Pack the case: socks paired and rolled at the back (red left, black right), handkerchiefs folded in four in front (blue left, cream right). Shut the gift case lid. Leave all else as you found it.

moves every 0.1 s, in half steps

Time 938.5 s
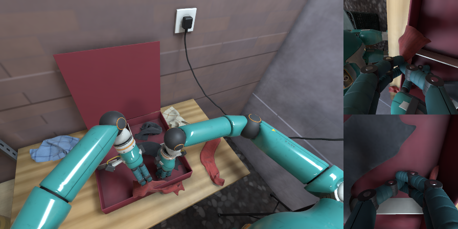C548 R503670321483598493545501411000t500499643i512500643m488502645e584618348 L492644304539586468460547579000t500506646i512498647m488496648e449594251

L500476502
L498484504
hold
hold
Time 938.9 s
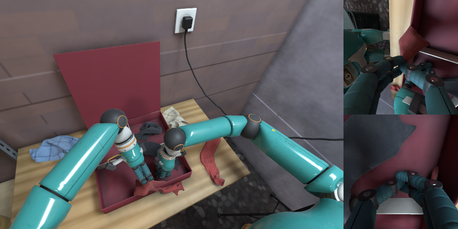C548 R503670321483598493545501411000t500499643i512499643m488502645e584618348 L492642304539586468460547579000t500506646i512498647m488496648e450593251

hold
R506534502 L496476504
R506536502 L498466504e504482498
L498474502
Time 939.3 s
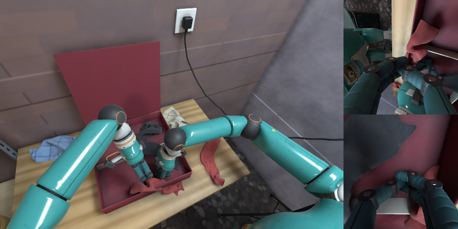C548 R503670321482598493545502411000t500499643i512499643m488502645e585619348 L492637304539587468460547579000t500499643i512504644m488500646e450592251

Lt500482488i500512493
hold
Lt500506502i500492503m500496500
hold
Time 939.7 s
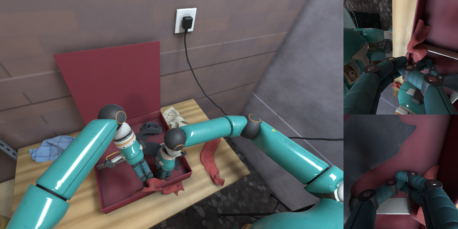C548 R503670321482598493545502411000t500499643i512499643m488502645e585619348 L492637304539586468460547579000t500501644i512502645m488497647e450591251

hold
L498502504i500494502
Lt500501500i500496501m500502499
L498502504t500500499i500498501m500504499
Lt500497499i500499500m500506498
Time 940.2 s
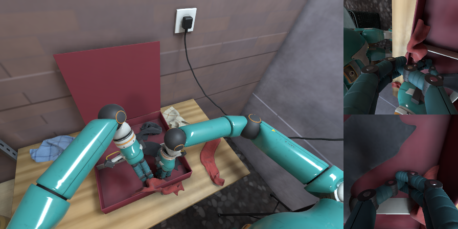C548 R503670321482598493545502411000t500499643i512499643m488502645e585619348 L492638305539586468460547579000t500501643i512502644m488497646e450591251

Lt500495498i500501499m500507497
Lt500496499i500500499m500505498
Lt500501500i500497501m500502499
hold
Lt500501500
R506536502 L498496502t500496498i500501500m500507497
R506538502 L498488502t500495497i500502499m500507496
L498486502t500495498m500507497
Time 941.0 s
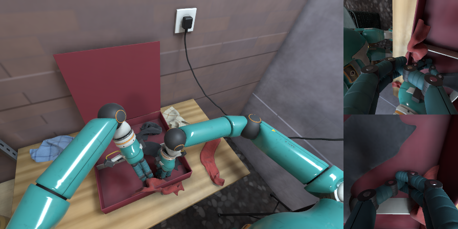C548 R503670321482598493545502411000t500499643i512499643m488502645e585619348 L492636305539586468460547579000t500500643i512502644m488497646e450591251

L498492500t500496498i500501500m500506497
Lt500495498m500506497
Lt500497499i500500501m500505498
L498502504t500499499i500499500m500504498
Lt500502501i500496502m500501500
Lt500503501
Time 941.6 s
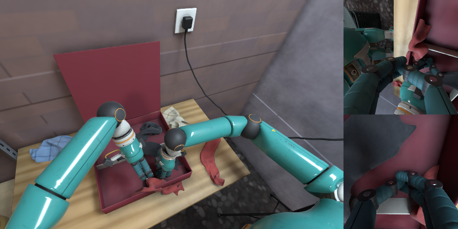C548 R503670321482598493545502411000t500499643i512499643m488502645e585619348 L492635304539586468460547579000t500500643i512502644m488497646e450591251

Lt500498499i500499500m500504498
L498502502t500501500i500497501m500502498
Lt500499500i500498501m500503498
Lt500496498i500501500m500506497
Lt500494497i500503499m500508497
Lt500497499i500500499m500505498
Lt500499499i500499500m500504498
Lt500499500i500498501m500503499
Lt500498499i500500501m500505498
Lt500496498i500501500m500506497
Lt500501501i500497502m500502499
Lt500503501i500496501m500501499
hold
Li500496502
Lt500495498i500501500m500507497
Lt500493497i500503499m500509496
Lt500497498i500500499m500506497
Lt500502500i500497501m500502499
Lt500501500i500498501m500503499
Lt500493497i500504499m500509496
Lt500491495i500505498m500510495
Lt500496498i500501500m500506497
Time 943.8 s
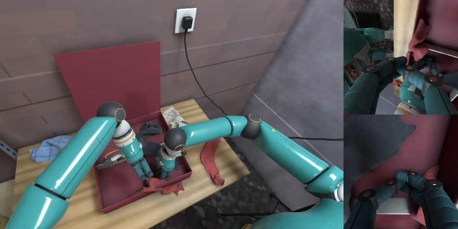C548 R503670321482598493545502411000t500499643i512499643m488502645e585619348 L492635304539586468460547579000t500500643i512503644m488498646e450591251

R506534500 L498510506506500500500t500499499i500498500m500503498
R506524500 L496526510518500502500t500507501i500491502m500496500
R506514500 L494536510528500505500t500511502i500488502m500493500
R504506500 L494538510530502505500t500521503i500479503m500483501
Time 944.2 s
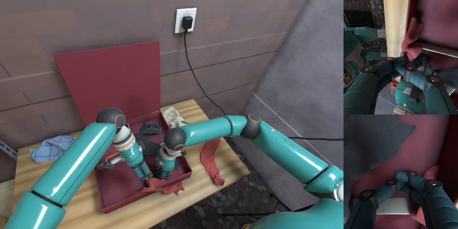C548 R503670321483598493545501411000t500499643i512499643m488502645e584618348 L492639306538589476460539583000t500501642i512502643m488496646e449592247

R504502502e502494500 L498530508524502505500t500526503i500476503m500476501
R504502502 Lt500525503i500477504
Li500484501m500489500
Li500491501
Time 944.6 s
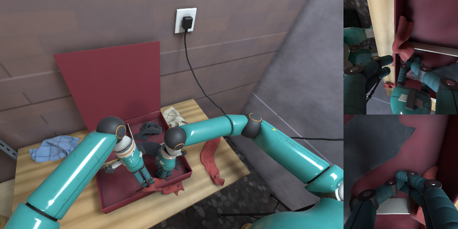C548 R504669321483598492545501411000t500499643i512499644m488502645e585617348 L491644307535593488460527587035t500527645i512477646m488473647e448592243

hold
hold
hold
L500500498
hold
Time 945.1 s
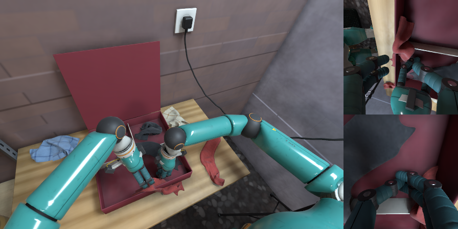C548 R504669321483598492545500411000t500499643i512500644m488502645e585617348 L491643307535593488460527587040t500529645i512473647m488472647e448592243

hold
hold
R502468500t500515491i500490495m500488494 Lt500498500i500502500m500502500
R504434502t500506496i500498498m500496497 Lt500492498i500507498m500507498
R502416502t500492501i500509501m500508500 Lt500496500i500504500m500505500
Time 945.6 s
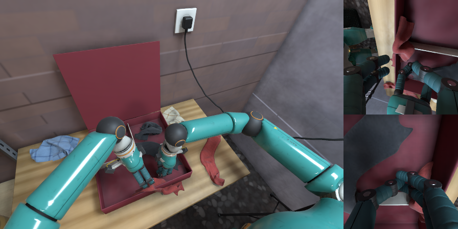C548 R504662321484598492545500411000t500498643i512501645m488502645e585614348 L491643307535593488460527587035t500527645i512475646m488474646e448592243

R504420500500502500500t500492502i500508502m500507501 Lt500498500i500502500m500502500
R510446496500514500500t500488502i500512502m500510501 Lt500492499i500507499m500506499
R518478490500528498500t500492502i500507502m500506502 Lt500499500i500501500m500501500
R520494486500534498500t500493501i500507501m500506501e510488506 L498502500t500494499i500506499m500506499
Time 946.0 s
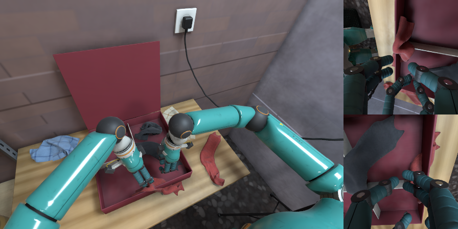C548 R507651320483598494535500406007t500487645i512512646m488511646e586608349 L491643307535593488460527587023t500520644i512480646m488480646e448592243

R520496488500534498500t500496500m500505500 L498502498t500501501i500499501m500500501
R520496488500534498500t500497500i500504500m500504500 L498500498t500497500i500502500m500502500
R518496488500534498500t500497500i500503500m500504500 Lt500501501i500499501m500499501
R518494488498536498500 L498500500t500498500i500502500m500502500
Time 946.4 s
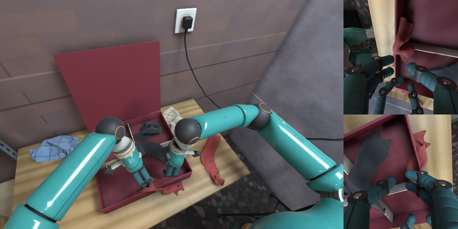C548 R511650318483599499510500400016t500483645i512516647m488516646e587606350 L491644307535593488460527587021t500519645i512481646m488481646e448592243

R520494488498536498500t500497500i500503500m500503500 Lt500502501i500500501m500499501
R520496488500534498500 Lt500498499i500503499m500502499
R520496488500534498500t500498500i500503500m500502500 L498500500t500501500i500501500m500500501
R520496488500534498500 Lt500497499i500503499m500503499
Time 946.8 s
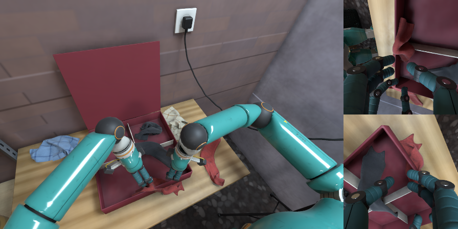C548 R515649315484599503483500401022t500480645i512519647m488519647e588605350 L491644307535593488460527587020t500519644i512482646m488482646e448592242

R518498488500534498500t500498500i500502500m500502500 Lt500500501i500500501m500501500
R514502486500532500500e498490498 Lt500496499i500503499m500504499
R508506484500530500500t500498500i500502500m500502500 L500500502t500499501i500500501m500501500
R506506484502530502500 L502500504t500496499i500504499m500503499
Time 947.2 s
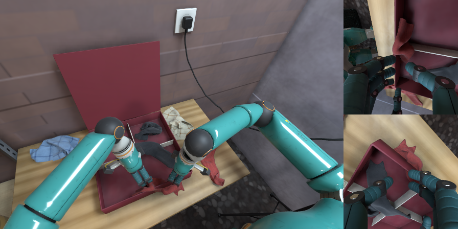C548 R519649313486599506460500409026t500478645i512521647m488521647e588603350 L490644307535593488460527587015t500516644i512484646m488484646e448592243

R506506482502532502500t500498500i500502500m500502500 L502500506t500500501i500500501m500500501
R506508482502530502500 L502500506t500497499i500504499m500503500
R506508482502530502500t500498500i500502500m500502500 L500500506t500500501i500500501m500501501
R506508482502530502500 L500500504t500497499i500503499m500502499
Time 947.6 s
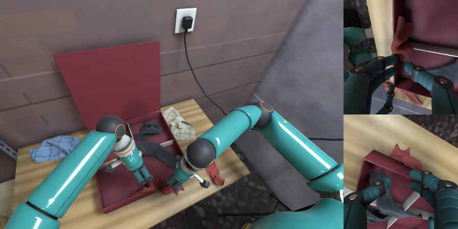C548 R520650309486598512439501420030t500476645i512523647m488523647e586603349 L491644308535593488460527587011t500515644i512486646m488486646e448592244

R506508482502530500500t500498500i500502500m500502500 L502500504t500500501i500500501m500501500
R506508484502530500500 L502500504
R506508484502530502500t500498500i500502500m500502500 L500500506t500502501m500499501
R504508482502530502500 L500500506t500497499i500503499m500502500
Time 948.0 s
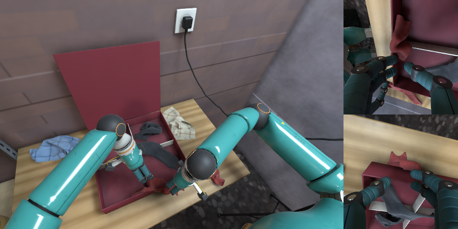C548 R521652305488598516423501437034t500474645i512525647m488525647e583603346 L491644309535593488460527587011t500515645i512486647m488486646e448592245

R504508484502528502500 L504502506t500497500i500503499m500503500
R502504490502518502500 L518510518504498498500t500495498i500505498m500504499
L531518533508498498500t500499500i500503500m500502500
L539524541508498498500t500497501i500504501m500504501
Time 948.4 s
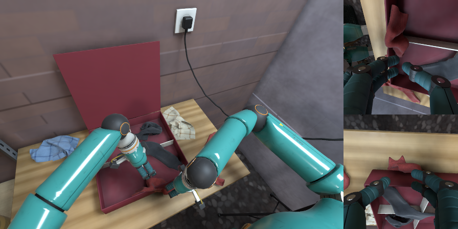C548 R522653303489598519415501448035t500473646i512526647m488526647e581603345 L494645313536593491459525588004t500511644i512490646m488489646e449593248

L537526539508498498500i500503501m500504501
L531542531t500497501i500505500m500505500
L524554521t500497500i500502500m500502500e505516526
Re500496500 L514542510t500492496i500507497m500507497
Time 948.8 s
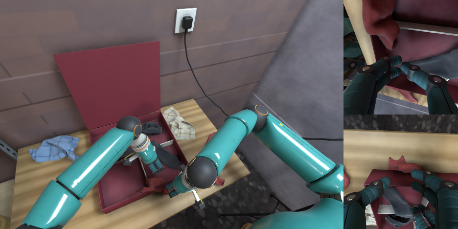C548 R522653303489598519415501448035t500473646i512526647m488526647e581603345 L501654320537593494459522588000t500508646i512494647m488494647e450597255

Lt500484492i500512494m500513494
Lt500479488i500517491m500518491
Lm500515492
R500504500500502500500t500501500i500498500m500499500 L500502502t500479487i500518491m500517491
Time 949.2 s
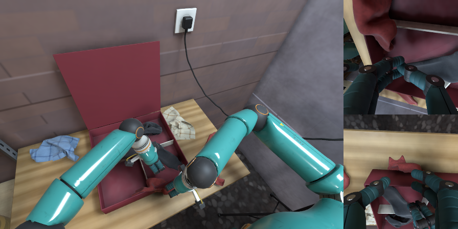C548 R522653303489598519415501448035t500473646i512526647m488526647e581602345 L502656321537593494459522588000t500502643i512498645m488498645e450597256

R498520504498504502500i500499500 L502514504t500475482i500521487m500521487
R496536506496508506500 L504526508t500475482i500522487m500522487
R496544508496510508500t500505499i500495499m500496499 L506534510t500475482
R496542506496508508500t500501500i500498500m500499500 L504532508
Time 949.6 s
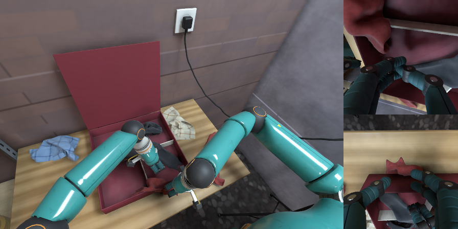C548 R521659304487598517412497452032t500475645i512524647m488524647e582607346 L503661322537593494459522588000t500499641i512501644m488501644e450599258

R496536504t500505499i500495499m500496499 L502528502
R496528502498502502500t500499500i500501500m500500501 L500522500
R496524502 L500518498
R498522500m500501500 L500518498t500478484m500518489
